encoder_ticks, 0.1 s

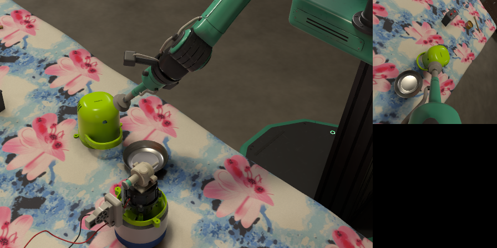R joints -80 44 53 35 -53 45 59, 315 558 139, 60 15 -79, 71 -55 43, 40. Torso joints 584. Camera -414 1194 976, 47 -56 -68, -73 -68 6
1139,2544,2646,2448,1443,2555,2720,40,584

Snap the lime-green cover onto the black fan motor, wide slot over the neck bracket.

1142,2557,2647,2437,1428,2552,2730,0,584
